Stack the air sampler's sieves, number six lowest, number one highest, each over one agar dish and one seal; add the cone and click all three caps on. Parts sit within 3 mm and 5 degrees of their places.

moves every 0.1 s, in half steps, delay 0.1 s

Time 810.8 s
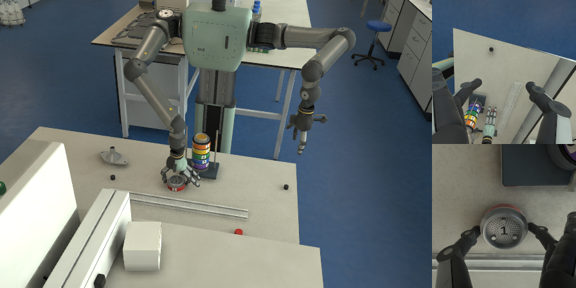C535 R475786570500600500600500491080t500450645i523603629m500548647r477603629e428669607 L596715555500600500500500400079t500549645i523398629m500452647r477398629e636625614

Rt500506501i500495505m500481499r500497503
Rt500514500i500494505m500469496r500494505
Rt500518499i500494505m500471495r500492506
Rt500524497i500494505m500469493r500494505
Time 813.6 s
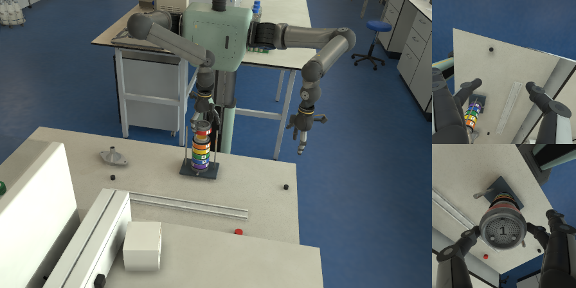C535 R501728600500600500570500571076t500451645i523579645m500544647r477578645e436622603 L596715555500600500500500400079t500549645i523398629m500452647r477398629e636625614

hold
hold
R498502503
R496518502
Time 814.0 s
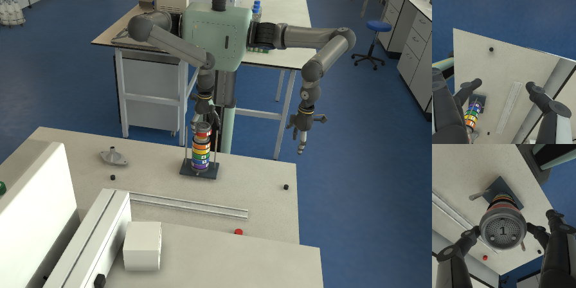C535 R501729600500600500570500571076t500451645i523579645m500544647r477578645e436623603 L596715555500600500500500400079t500549645i523398629m500452647r477398629e636625614

R494534501
R496536502
R498530503
R498522503
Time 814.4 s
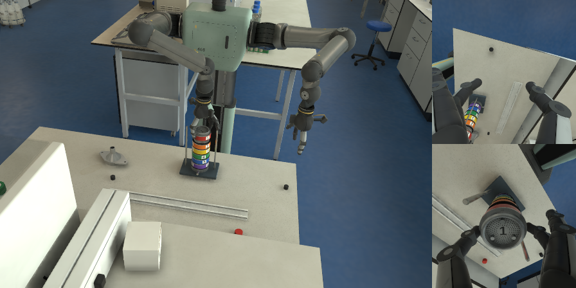C535 R501736600501600500570500571076t500451645i523579645m500544647r477578645e436628602 L596715555500600500500500400079t500549645i523398629m500452647r477398629e636625614

R498514503
R498506503
hold
hold
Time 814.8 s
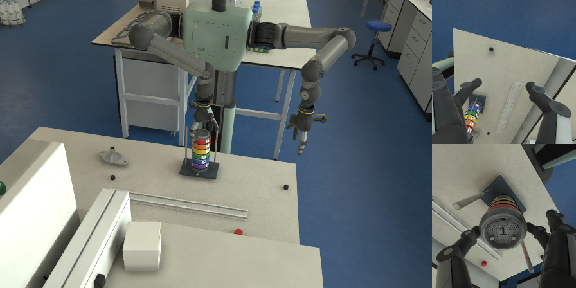C535 R501739600501600500570500571076t500451645i523579645m500544647r477578645e436630602 L596715555500600500500500400079t500549645i523398629m500452647r477398629e636625614

Rt500516499i500499500m500475496
Rt500505500m500491500
Rt500499500i500501500m500500501
Ri500501500m500501500
Rt500499500
Rm500500499
Rt500497501m500502500
Rt500496501m500503500
hold
Rt500496500i500509495m500504500r500510495
Rt500496500i500516490m500506500r500516491
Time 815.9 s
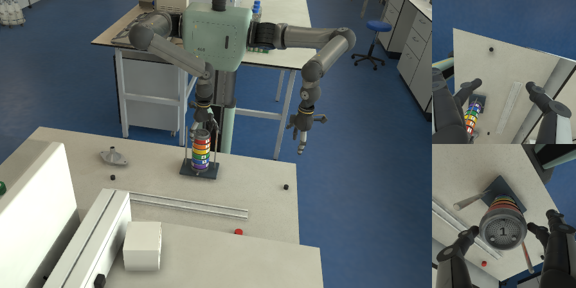C535 R501739600501600500570500571087t500445646i523580645m500549647r477578645e436630602 L596715555500600500500500400079t500549645i523398629m500452647r477398629e636625614

Rt500497499i500517489r500516490
Ri500512491r500513491
Ri500509493r500510492
R499494502t500501500i500506495r500508494
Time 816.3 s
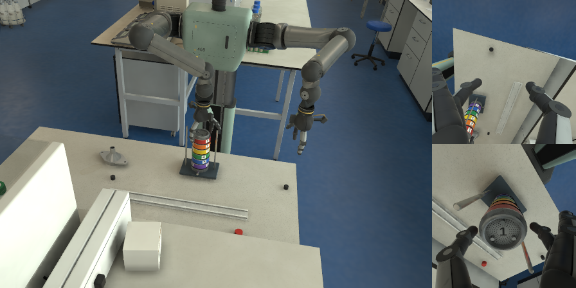C535 R501739600501600500570500571095t500442645i523597634m500555647r477596634e436630602 L596715555500600500500500400079t500549645i523398629m500452647r477398629e636625614

R498474503
R498452503t500499500m500503500e501460508
R490428503499500502500t500496500i500501499m500505500e489446514
R478416505e471446521
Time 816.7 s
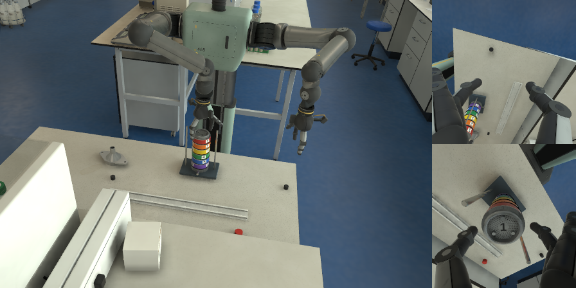C535 R500732600500600500570500571097t500442645i523602630m500556647r477603629e435622604 L596715555500600500500500400079t500549645i523398629m500452647r477398629e636625614

R457434507502498501500e453458524
R437462509502496501500e439472526
R417496511500494500500e425494527
R404522511500492500500e418510530
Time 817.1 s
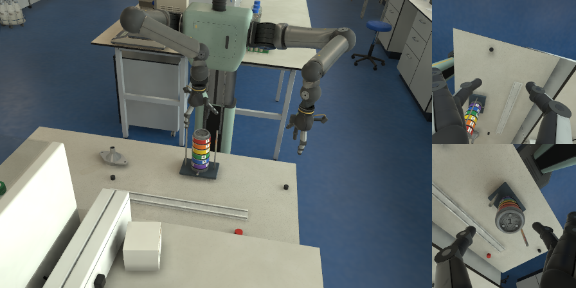C535 R490720601500600500569500573103t500439645i523603629m500559647r477603629e421616610 L596715555500600500500500400079t500549645i523398629m500452647r477398629e636625614

R402536512500492500500e420524531
R402544512500492500500e422528535
R400548513502492501500e423528539
R403548513500492500500
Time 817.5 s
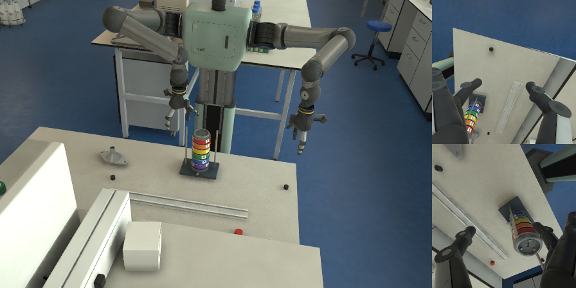C535 R466730603500600500563500577104t500438645i523603629m500559647r477602629e403621618 L596715555500600500500500400079t500549645i523398629m500452647r477398629e636625614

R403550513500492500500
R403550513499490502500e425554556
R403550513499490502500e422566566
R402550514500492500500e429562574
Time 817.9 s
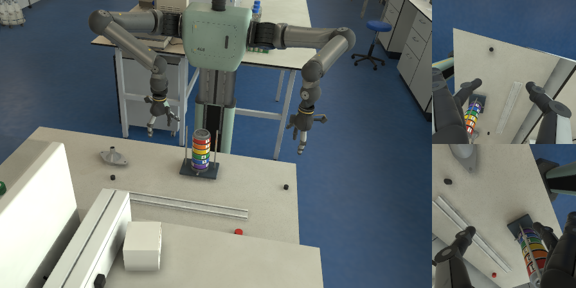C535 R447740605500600500558500581104t500438645i523603629m500559647r477602629e386633631 L596715555500600500500500400079t500549645i523398629m500452647r477398629e637625614

R402550514500492500500e441552575
R402550514499490502500e450550573
R403550513499490502500
R403550513499492502500e468534564 Le495498496
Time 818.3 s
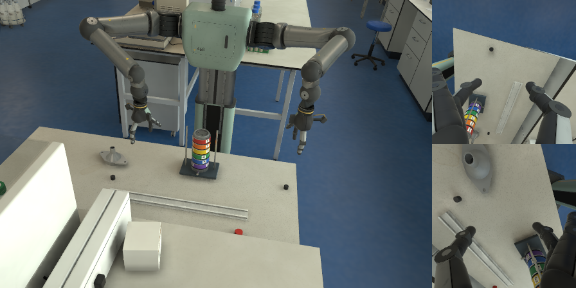C535 R423753607500600500552500585104t500438645i523603629m500559647r477602629e374643648 L596715555500600500500500400079t500549645i523398629m500452647r477398629e636624614

R404550511500492500500e477532558
R407548511500492500500e483524548
R413548510499494502500
R423548511499494502500
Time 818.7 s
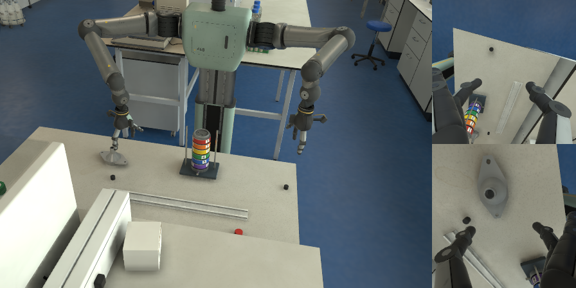C535 R405763609500600500548500588104t500438645i523603629m500559647r477602629e370648660 L596715555500600500500500400079t500549645i523398629m500452647r477398629e636625614

R444540509e495524522
R465530506
R483518505
hold
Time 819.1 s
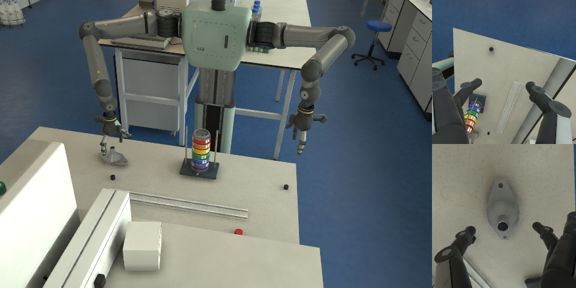C535 R394771610500600500546500589104t500438645i523603629m500559647r477602629e369652663 L596715555500600500500500400079t500549645i523398629m500452647r477398629e636624614

R502498501
hold
hold
hold
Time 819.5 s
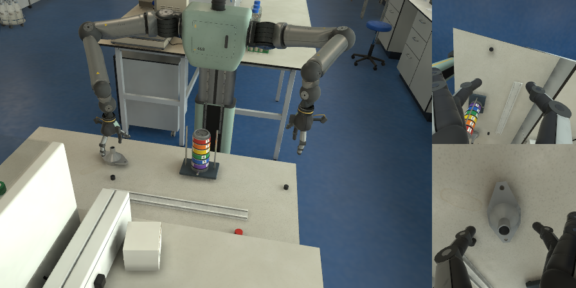C535 R394771610500600500546500589104t500438645i523603629m500559647r477602629e369652663 L596715555500600500500500400079t500549645i523398629m500452647r477398629e636624614

hold
R503498502
hold
R502500501
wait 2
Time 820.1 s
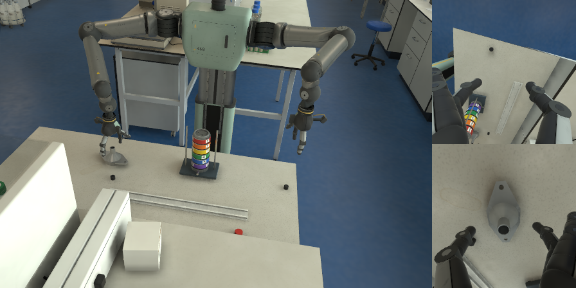C535 R394771610500600500546500589104t500438645i523603629m500559647r477602629e369652663 L596715555500600500500500400079t500549645i523398629m500452647r477398629e636624614

Rt500499500i500499501m500501500r500499501
Rt500496500i500492506m500505500r500492506
Rt500491501i500482513m500509501r500485511
Rt500489500i500476515r500480513
Rt500493501i500479512m500508500r500479512
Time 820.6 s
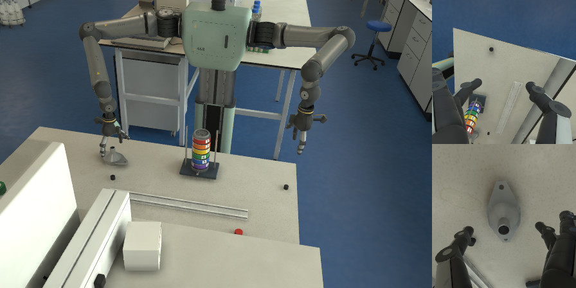C535 R394771610500600500546500589122t500429646i523584642m500569648r477586641e369652663 L596715555500600500500500400079t500549645i523398629m500452647r477398629e636624614

Rt500494499m500506499r500485507
hold
hold
Ri500499500
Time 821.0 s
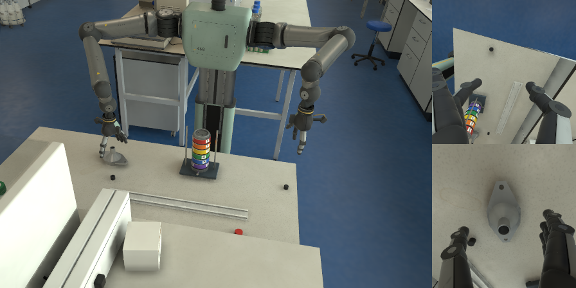C535 R394771610500600500546500589126t500425645i523574647m500573647r477574646e369652663 L596715555500600500500500400079t500549645i523398629m500452647r477398629e636624614

Rt500504500i500496500m500496500r500496500
Rt500508500i500493500m500493500r500493500
Rt500510500i500490500m500490500r500490500
Rt500510500i500490500m500491500r500490500
Rt500503501i500499500m500499500r500498500
Rt500497500i500501500m500501500r500499500
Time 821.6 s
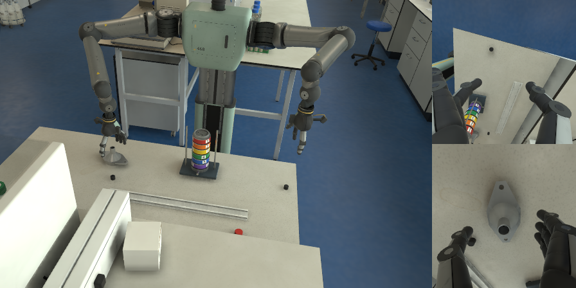C535 R394771610500600500546500589109t500436645i523562647m500562647r477562647e369652663 L596715555500600500500500400079t500549645i523398629m500452647r477398629e636624614

Rt500499500i500499500m500498500r500498500
Rt500503499
Rt500505500i500496500
Rt500505500i500499500r500497500
Rt500512502i500495501m500494501r500493501
Rt500501500i500499500m500499500r500500499
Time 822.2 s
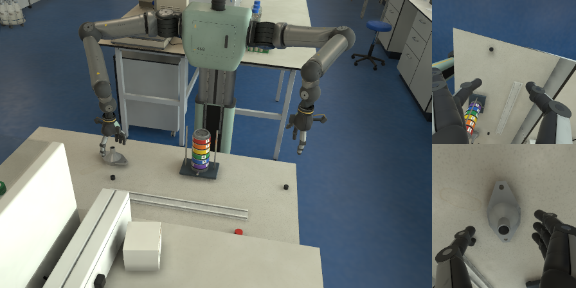C535 R394771610500600500546500589102t500440646i523560647m500560647r477558647e369652663 L596715555500600500500500400079t500549645i523398629m500452647r477398629e636624614

Rt500503500i500498500m500498500r500499500
Rt500496499i500501499m500502499r500503500
Rt500497499r500502500
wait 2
R500518500
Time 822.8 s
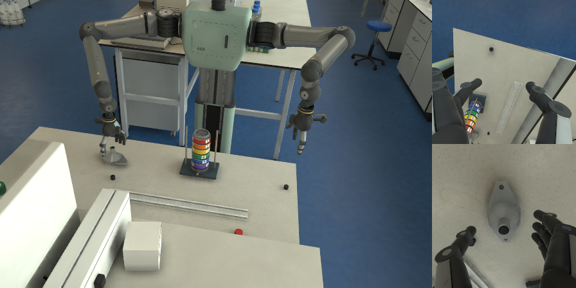C535 R394771610500600500546500589103t500439645i523560647m500560646r477560647e369652663 L596715555500600500500500400079t500549645i523398629m500452647r477398629e636624614

R501540498
R502558501
R502562501t500503500i500498500m500498500r500498500
R499544502t500506500i500495500m500494500r500495500
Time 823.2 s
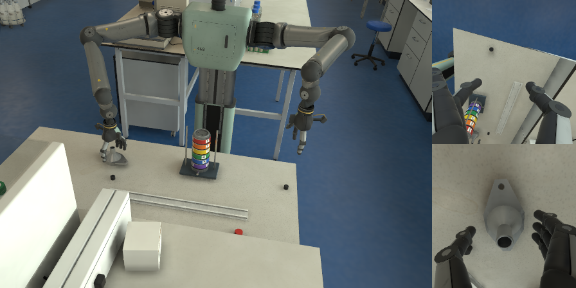C535 R394783610500600500546500589103t500439645i523559647m500559646r477559647e372658657 L596715555500600500500500400079t500549645i523398629m500452647r477398629e636624614

R499520502500500500500t500509500i500492500m500491500r500491500
Rt500510500i500490500m500489500r500489500
Rt500508500i500489500m500489500r500489500
Rt500506500i500488500m500489500r500489500
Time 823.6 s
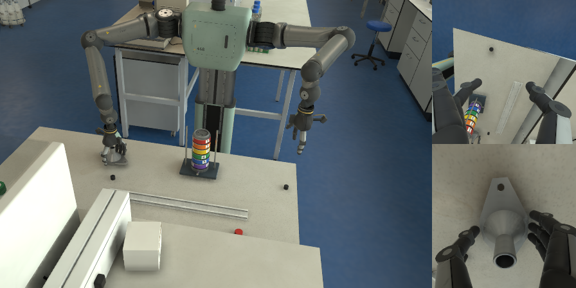C535 R394786610500600500546500589082t500448645i523549647m500549646r477548646e372659656 L596715555500600500500500400079t500549645i523398629m500452647r477398629e636624614

R500498500t500505500i500488500m500500501r500488500
Rt500499500i500499500m500498500r500499500
Rt500509500i500498500m500495500r500497500
Rt500519500i500493500m500489500r500493500
Rt500522499i500491500m500489500r500490500
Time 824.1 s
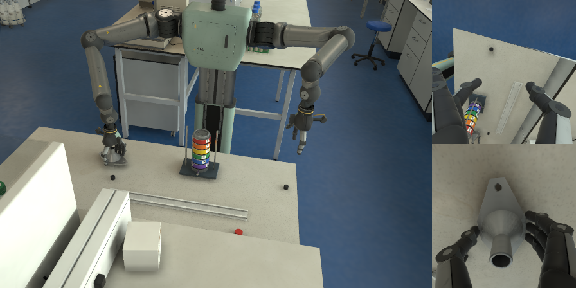C535 R394786609500600500546500589078t500449645i523544647m500545647r477544647e372659656 L596715555500600500500500400079t500549645i523398629m500452647r477398629e636624614

Rt500522499i500486499m500484499r500486499
Rt500524498r500486499
R502496504
R508478503
R518454504
R538434504499498502500
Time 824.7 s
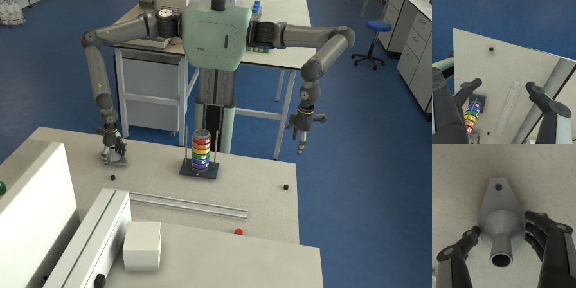C535 R395783610500600500546500589077t500450645i523543647m500544647r477543647e371657658 L596715555500600500500500400079t500549645i523398629m500452647r477398629e636624614

R556424506499494502500
R571420507500492500500e499470492
R577424509501492498500
R581426508501492498500
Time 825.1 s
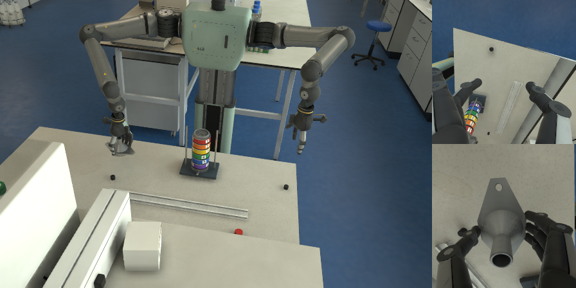C535 R408767611500600500542501591077t500450645i523544647m500544647r477543647e370651658 L596715556500600500500500400079t500549645i523398629m500452647r477398629e636624614

R582428509500492500500
R582428509500490500500
R582428509501490498500
R582430509501490498500e526468441
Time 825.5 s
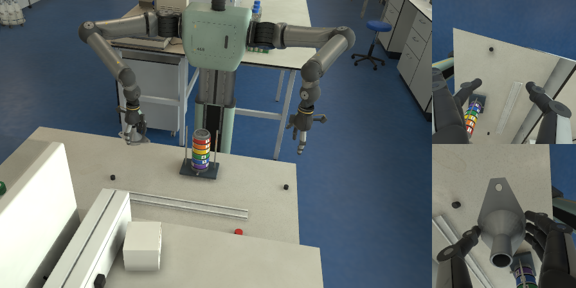C535 R426751613500600499536501593077t500450645i523543647m500544647r477543647e373647651 L596715555500600500500500400079t500549645i523398629m500452647r477398629e636624614

R584430510500490500500e534462430 Le498502496
R582430509500490500500e544448428
R584430510501490498500e557430425
R584434510501490498500e564426428
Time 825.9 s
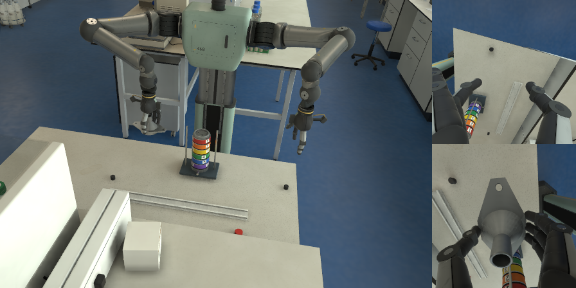C535 R444736615500600499528501596077t500450645i523543647m500544647r477543647e382635636 L596715555500600500500500400079t500549645i523398629m500452647r477398629e636625614

R588440511500490500500e569442429
R595448512500492500500e581456426
R600458512501492498500e596444430
R603470512501490498500e606446436
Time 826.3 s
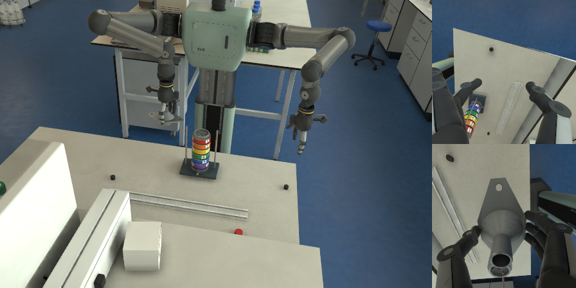C535 R464724617499600500522501598077t500450645i523543647m500544647r477544647e400622620 L596715555500600500500500400079t500549645i523398629m500452647r477398629e636625614

R601482514501492498500e606472443
R595490512501494498500e597492452
R585494511498494499500e588500460
R561498510498496499500e567502474
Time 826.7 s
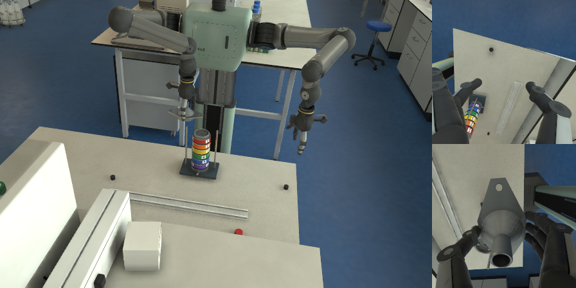C535 R486721619499600500516500599077t500450645i523543647m500544647r477544647e423618608 L597715555500600500500500400079t500549645i523398629m500452647r477398629e636625614

R542498508
R521498506
hold
hold
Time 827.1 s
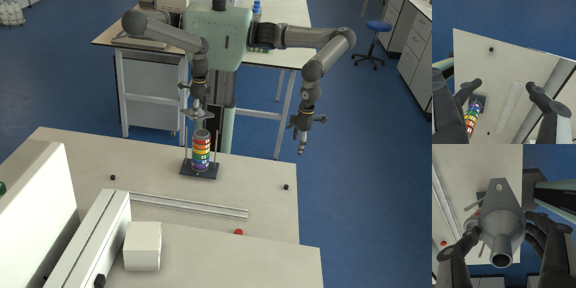C535 R494721620499600500515500599077t500450645i523543647m500544647r477544647e430618606 L596715555500600500500500400079t500549645i523398629m500452647r477398629e636625614

hold
hold
hold
hold
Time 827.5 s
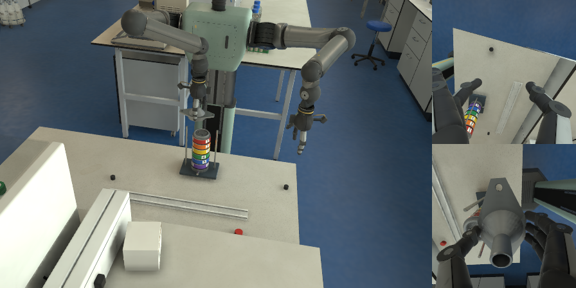C535 R494721620499600500515500599077t500449645i523543647m500544647r477544647e429618606 L596715555500600500500500400079t500549645i523398629m500452647r477398629e636625614

hold
R495496503
hold
R498498503
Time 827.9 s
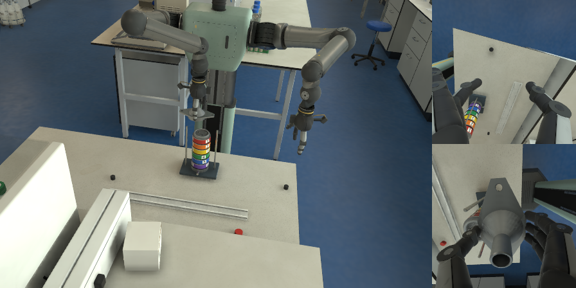C535 R493721621499600500515500599077t500449645i523543647m500544647r477544647e429618606 L596715555500600500500500400079t500549645i523398629m500452647r477398629e636625614

hold
R502500494
R507502478501498498500
R513506461
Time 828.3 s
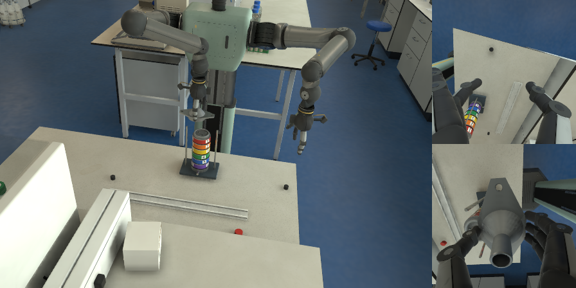C535 R494722618500600500514500599077t500450645i523543647m500544647r477544647e429619606 L596715555500600500500500400079t500549645i523398629m500452647r477398629e636625614

R516510444
R520512439
R519512444497500500500
R515512456
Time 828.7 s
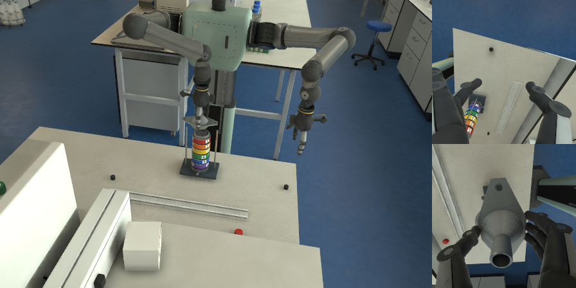C535 R499725605500600501514499599077t500450645i523543647m500544647r477544647e432622604 L596715555500600500500500400079t500549645i523398629m500452647r477398629e636625614

R510510467
R505504481
hold
hold
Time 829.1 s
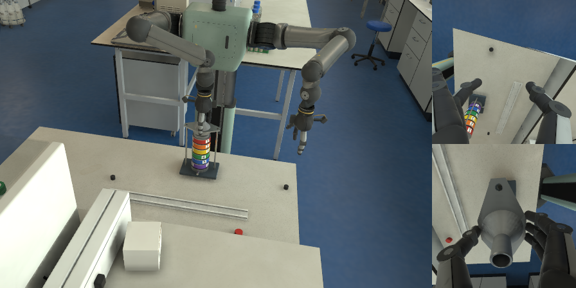C535 R500727600500600500514500599077t500449645i523543647m500544647r477544647e434623604 L596715555500600500500500400079t500549645i523398629m500452647r477398629e636625614

hold
hold
R499500502
R498502503
R496504505
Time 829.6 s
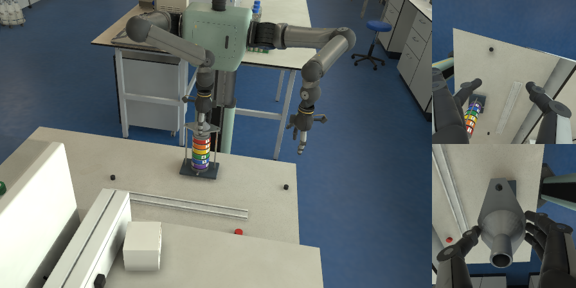C535 R500727600500600500514500599077t500449645i523543647m500544647r477544647e434624604 L596715555500600500500500400079t500549645i523398629m500452647r477398629e636625614

R498504503
R498506503
R498508503e508502499
R498508503500498500500
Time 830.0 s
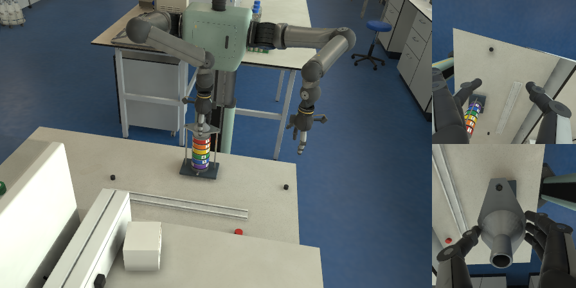C535 R500729600500600500514500599077t500450645i523543647m500544647r477544647e434625603 L596715555500600500500500400079t500549645i523398629m500452647r477398629e636625614

R499508502
R499508502
R498506503
R498506503
